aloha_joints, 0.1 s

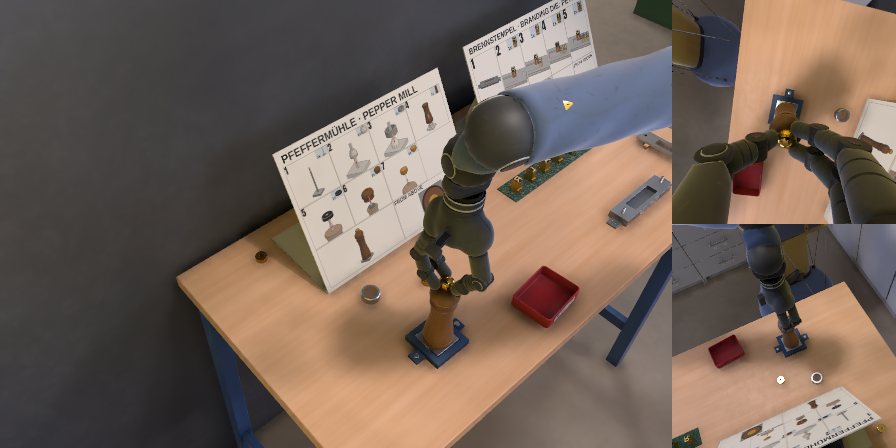R joints 138 40 -122 119 -74 32 155, 638 -219 185, -1 0 -100, 99 16 -1, 13, tips 0 -18 175, 15 18 177, -15 17 177. Torso joints 530. Base. Camera 237 337 1034, 53 -43 -73, -63 -77 -1
[2.415, 0.692, -2.122, 2.086, -1.296, 0.561, 2.703, 0.08, 0.000, -0.018, 0.175, 0.015, 0.018, 0.177, -0.015, 0.017, 0.177, 0.530, 0.000, 0.000, 0.000]

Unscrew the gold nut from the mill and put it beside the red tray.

[2.441, 0.680, -2.158, 2.086, -1.266, 0.572, 2.549, 0.00, 0.000, 0.000, 0.167, 0.015, 0.005, 0.172, -0.015, 0.003, 0.172, 0.529, 0.000, 0.000, 0.000]
